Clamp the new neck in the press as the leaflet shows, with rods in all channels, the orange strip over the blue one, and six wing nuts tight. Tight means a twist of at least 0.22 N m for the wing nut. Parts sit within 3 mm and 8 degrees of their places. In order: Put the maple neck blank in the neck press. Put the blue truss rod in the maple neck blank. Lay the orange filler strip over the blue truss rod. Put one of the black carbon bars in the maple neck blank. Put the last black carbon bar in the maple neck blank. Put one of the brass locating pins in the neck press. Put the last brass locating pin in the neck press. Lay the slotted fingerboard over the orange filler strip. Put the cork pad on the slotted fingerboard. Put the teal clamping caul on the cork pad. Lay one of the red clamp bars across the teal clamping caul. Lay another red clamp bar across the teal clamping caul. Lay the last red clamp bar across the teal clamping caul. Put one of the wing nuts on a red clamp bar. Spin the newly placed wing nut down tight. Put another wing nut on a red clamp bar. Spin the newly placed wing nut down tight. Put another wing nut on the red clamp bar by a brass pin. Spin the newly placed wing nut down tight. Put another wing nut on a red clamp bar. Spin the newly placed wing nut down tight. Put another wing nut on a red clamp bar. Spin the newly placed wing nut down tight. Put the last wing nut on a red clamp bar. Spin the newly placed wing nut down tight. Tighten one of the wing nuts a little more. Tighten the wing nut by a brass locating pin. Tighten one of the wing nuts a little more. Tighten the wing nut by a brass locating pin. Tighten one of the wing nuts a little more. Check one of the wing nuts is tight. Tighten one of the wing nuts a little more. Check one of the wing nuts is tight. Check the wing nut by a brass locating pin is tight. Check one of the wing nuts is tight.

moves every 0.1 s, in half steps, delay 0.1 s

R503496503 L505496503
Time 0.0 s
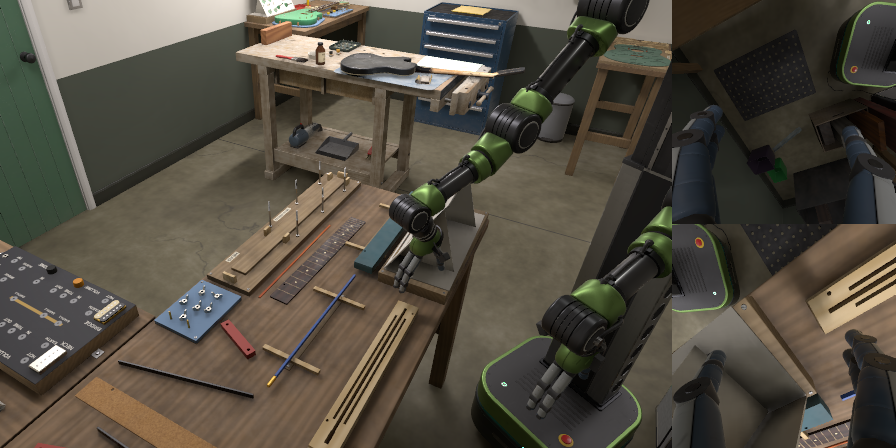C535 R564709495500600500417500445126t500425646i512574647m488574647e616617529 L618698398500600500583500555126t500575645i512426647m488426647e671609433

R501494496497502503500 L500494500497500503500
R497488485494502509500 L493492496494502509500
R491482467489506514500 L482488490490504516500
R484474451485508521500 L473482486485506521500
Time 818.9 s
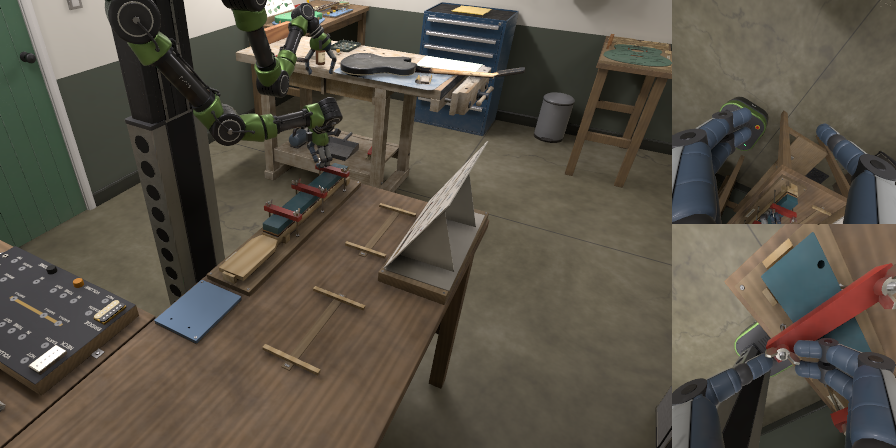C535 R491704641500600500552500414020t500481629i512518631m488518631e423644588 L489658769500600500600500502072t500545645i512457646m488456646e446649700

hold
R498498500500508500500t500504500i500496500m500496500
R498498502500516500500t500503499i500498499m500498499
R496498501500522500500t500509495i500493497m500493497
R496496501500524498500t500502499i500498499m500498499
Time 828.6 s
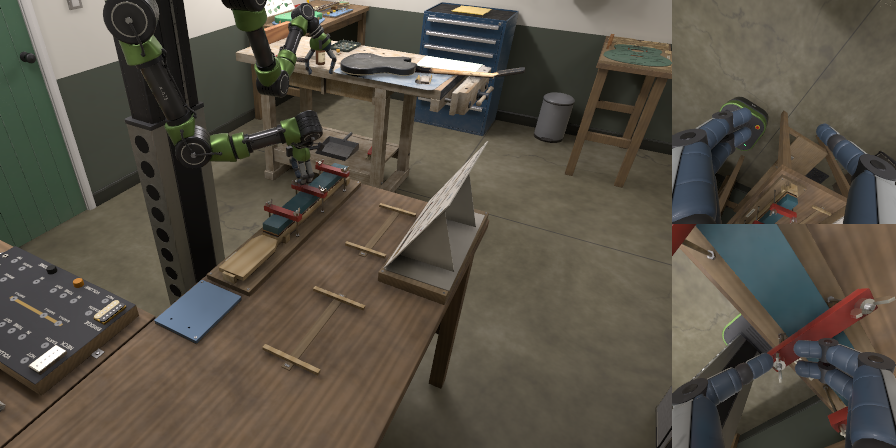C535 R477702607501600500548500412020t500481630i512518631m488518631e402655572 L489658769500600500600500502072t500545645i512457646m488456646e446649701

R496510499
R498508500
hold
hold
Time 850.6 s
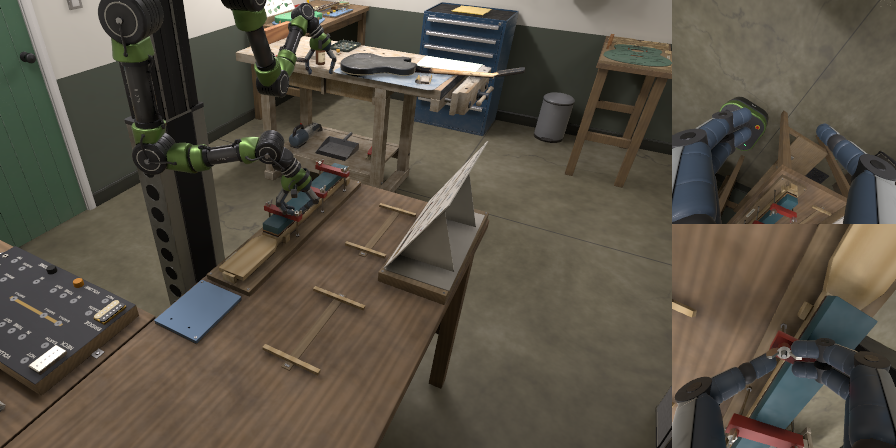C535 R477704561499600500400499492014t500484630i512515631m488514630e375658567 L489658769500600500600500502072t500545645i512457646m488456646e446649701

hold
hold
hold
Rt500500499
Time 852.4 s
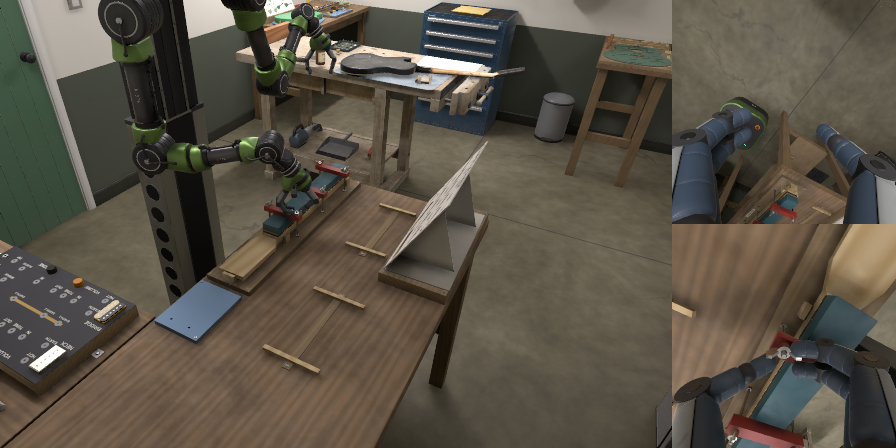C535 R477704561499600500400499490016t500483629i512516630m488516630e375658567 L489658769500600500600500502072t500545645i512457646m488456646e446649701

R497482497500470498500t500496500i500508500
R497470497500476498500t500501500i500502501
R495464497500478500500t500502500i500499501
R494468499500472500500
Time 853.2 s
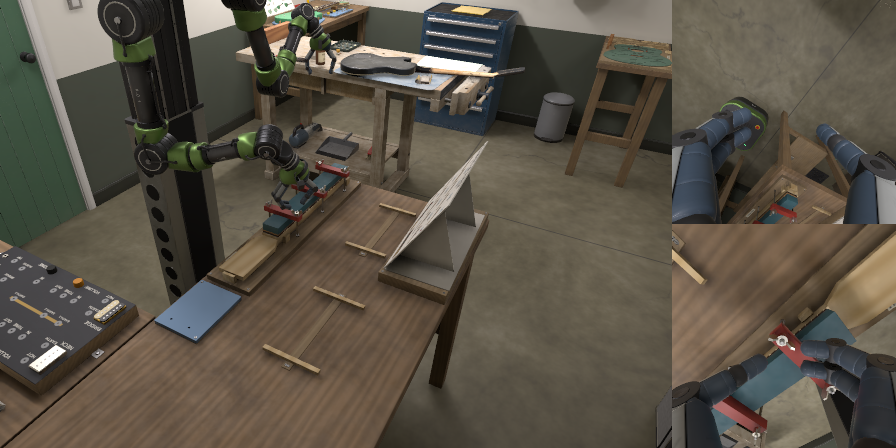C535 R476698561500600499410500456032t500475629i512524630m488523630e376658567 L489658769500600500600500502072t500545645i512457646m488456646e446649701

R469494509500454500500
R464496512500454500500
R462496514500454500500
R460498515502454500500
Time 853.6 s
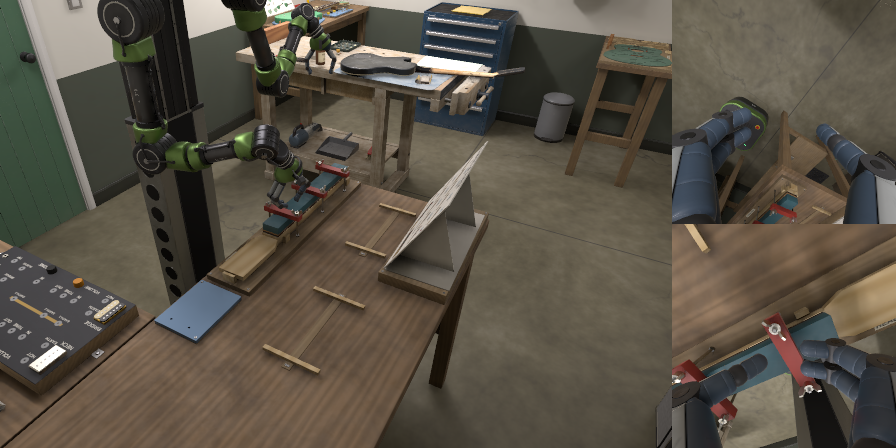C535 R471697562500600499425499434031t500475629i512524630m488523630e375658567 L489658769500600500600500502072t500545645i512457646m488456646e446649701

R460498515502454500500
R459500517502454500500
R459500517500454500500
R461500518500454500500
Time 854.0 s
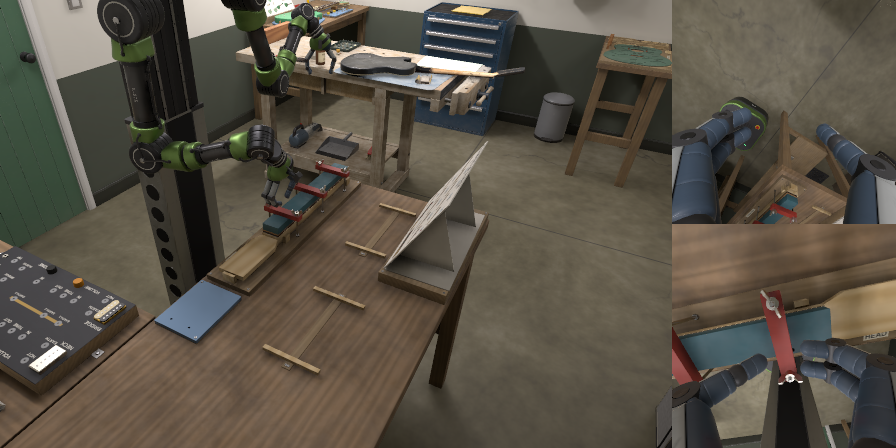C535 R465696565501600499446500416031t500475629i512524630m488523630e372658568 L489658769500600500600500502072t500545645i512457646m488456646e446649701

R462502516500454502500
R464504514500454502500
R468504513500454502500
R473504512502454500500
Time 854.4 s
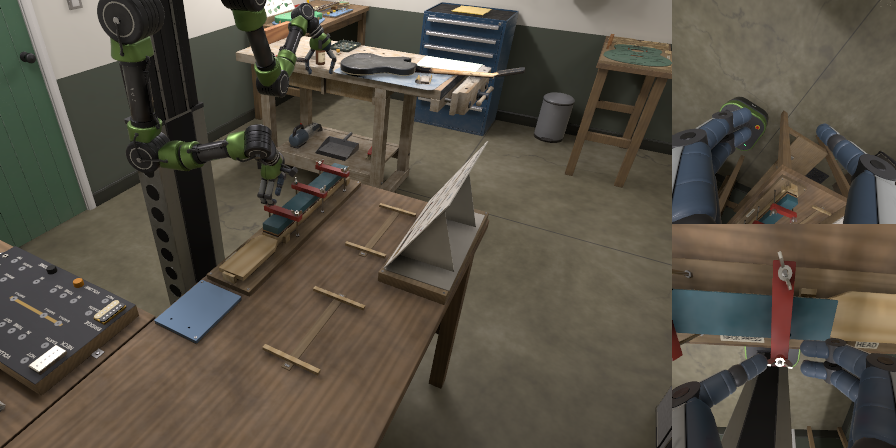C535 R459697568501600499470499405031t500475629i512524630m488523630e370658568 L489658769500600500600500502072t500545645i512457646m488456646e446649701

R477504509502454500500
R484506507502454500500
R489506504500458500500
R493506503500470500500
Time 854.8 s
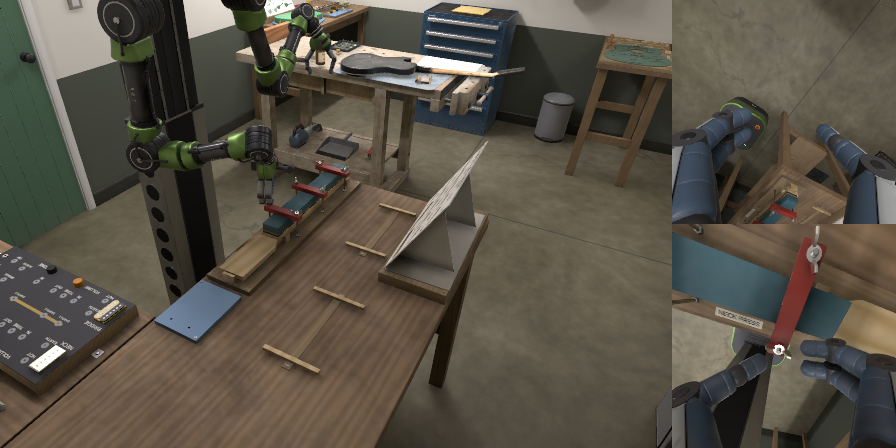C535 R455698570501600500496500400031t500475629i512524630m488523630e370658568 L489658769500600500600500502072t500545645i512457646m488456646e446649701

hold
hold
hold
hold
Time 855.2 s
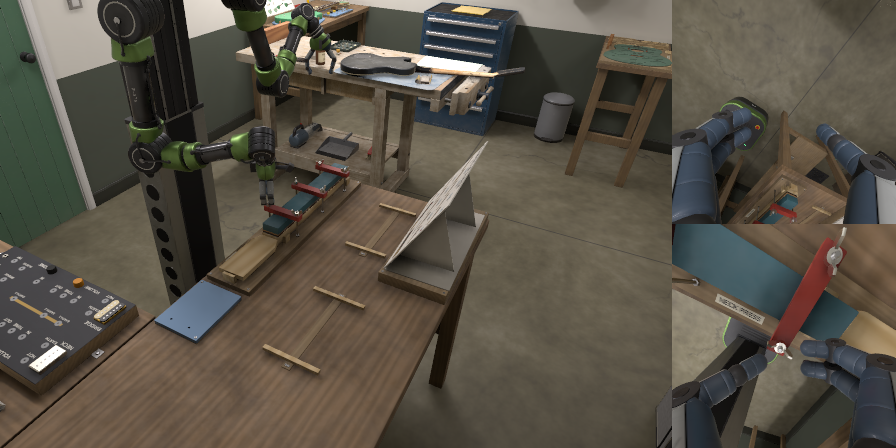C535 R454698570501600500510499400031t500475629i512524630m488523630e372658568 L489658769500600500600500502072t500545645i512457646m488456646e446649701

R498502498
R499506496
R499510496
R499512496
R497514497
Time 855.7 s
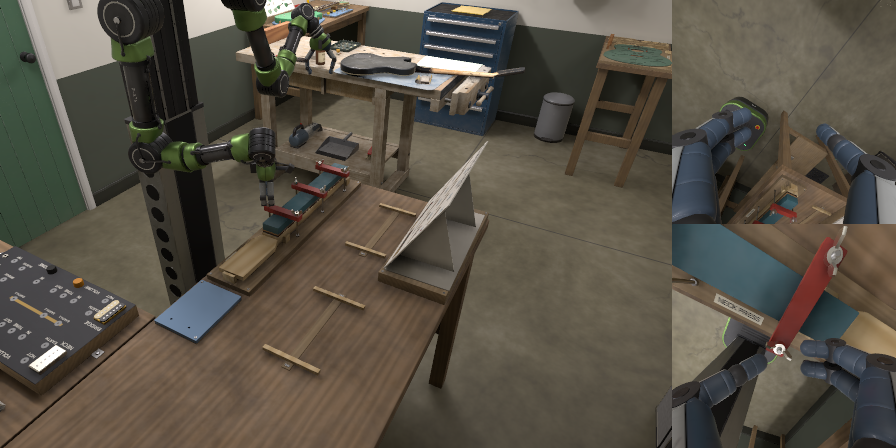C535 R454699570501600500510500400031t500475629i512524630m488523630e372658568 L489658769500600500600500502072t500545645i512457646m488456646e446649701

R497514497
R497514497
R498512498
R498512500
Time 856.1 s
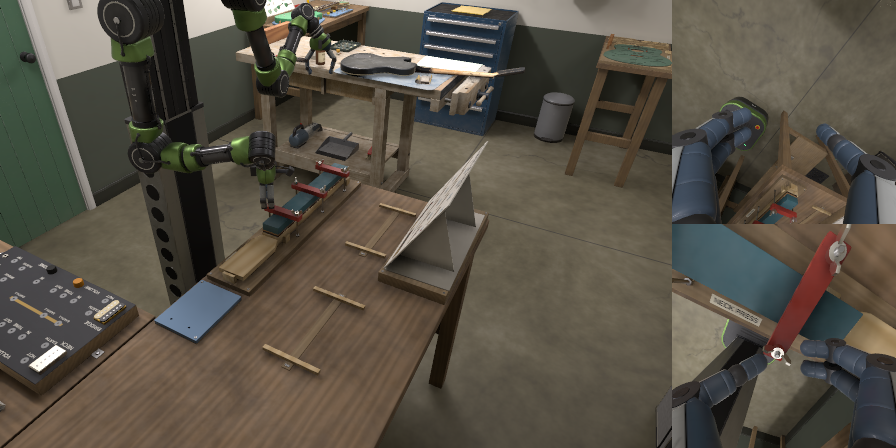C535 R454702570501600500509500400031t500475629i512524630m488523630e371658568 L489658769500600500600500502072t500545645i512457646m488456646e446649701

R498510500
hold
hold
hold
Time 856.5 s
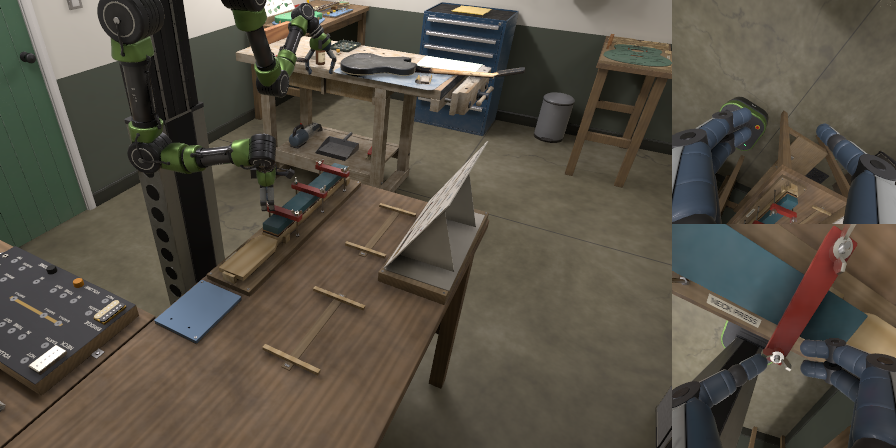C535 R454704570501600500510500400031t500475629i512524630m488523630e371658568 L489658769500600500600500502072t500545645i512457646m488456646e446649701

hold
R501500496
R505500495500504500500
R506500493500510500500
R505500495500516500500
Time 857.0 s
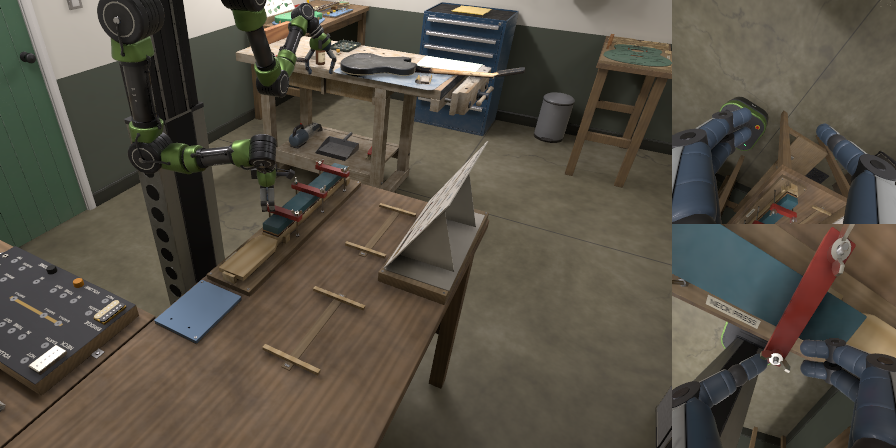C535 R455704569501600500508500400032t500475629i512524630m488523630e372658568 L489658769500600500600500502072t500545645i512457646m488456646e446649701

R503500495500520500500t500501500
R503500495500524500500
R503500495500526500500
R501500494500526500500t500502500
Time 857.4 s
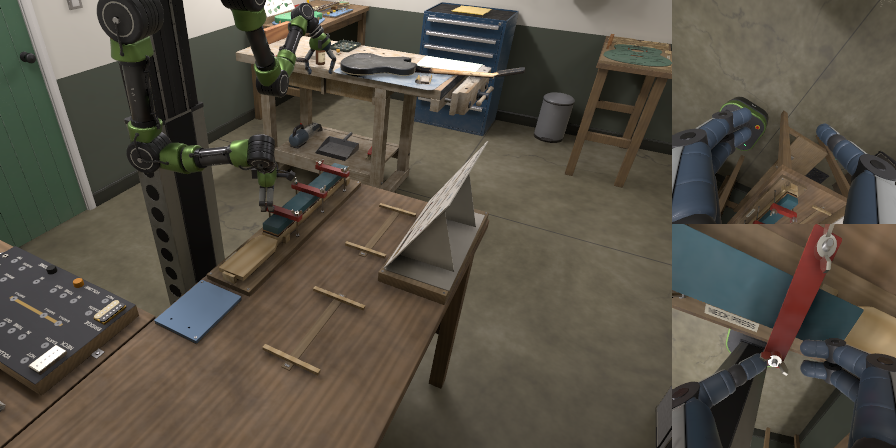C535 R455704569500600500497500400032t500474630i512524630m488523630e371658568 L489658769500600500600500502072t500545645i512457646m488456646e446649701

R499500494500528500500
R500498492500528500500
R500498492500528500500
R500500492500528500500t500503499
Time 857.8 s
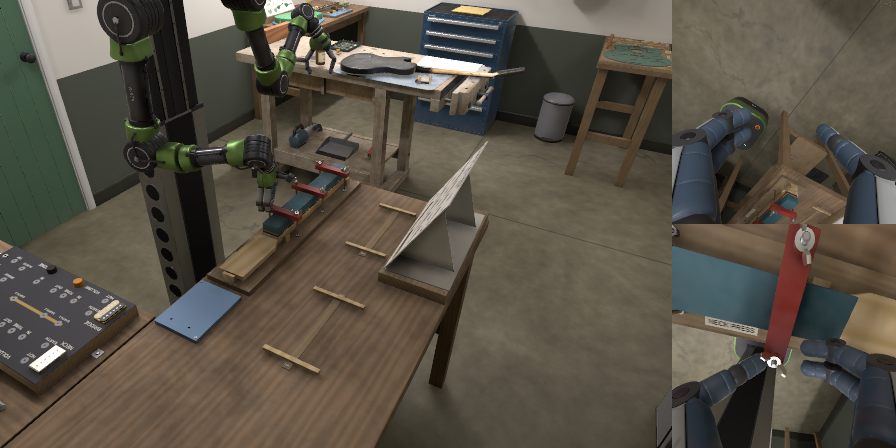C535 R455704569500600500482500402032t500474630i512524630m488523630e368657569 L489658769500600500600500502072t500545645i512457646m488456646e446649701

R499500494500528498500
R499500494500528498500
R498500491500528500500
R498500491500528500500
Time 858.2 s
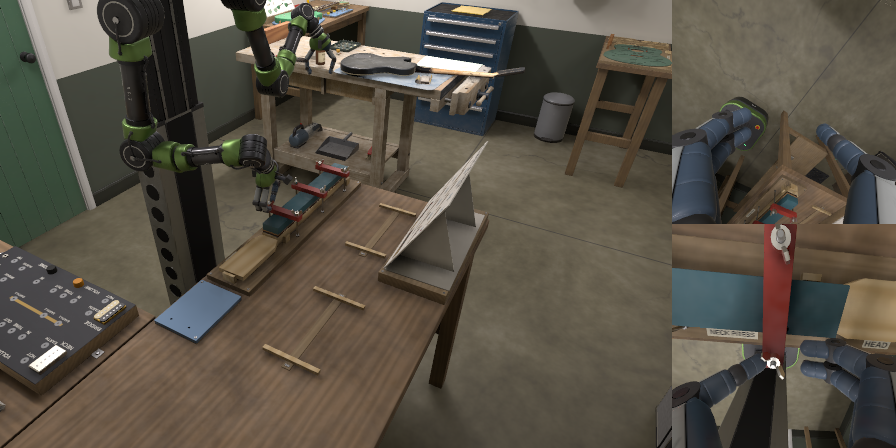C535 R455704568500600500467500406032t500474630i512524630m488523630e365657569 L489658769500600500600500502072t500545645i512457646m488456646e446649701

R498500491500528500500
R498500491500528500500t500504498
R498500491498528500500
R497500493498528500500
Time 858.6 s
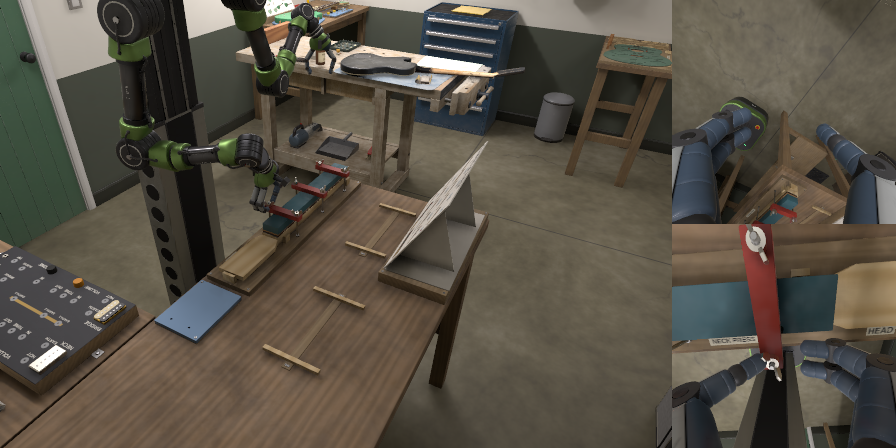C535 R454704568500600500453499412032t500474630i512524630m488523630e363657570 L489658769500600500600500502072t500545645i512457646m488456646e446649701

R495500493500526498500t500505498
R495500493500526498500
R496500491500528498500
R495500493500528500500
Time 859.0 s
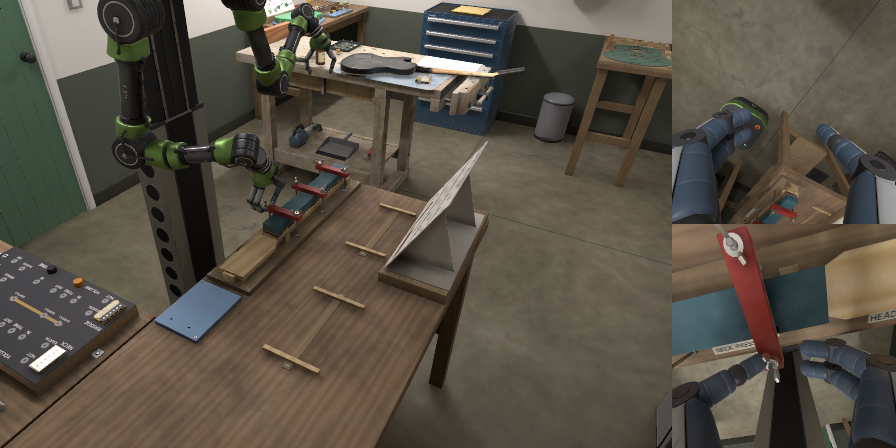C535 R454704567500600499440499420032t500475630i512524630m488523630e360656571 L489658769500600500600500502072t500545645i512457646m488456646e446649701

R494500492500528500500
R494500492500528500500
R494500492500528500500t500506498
R494500492500528500500
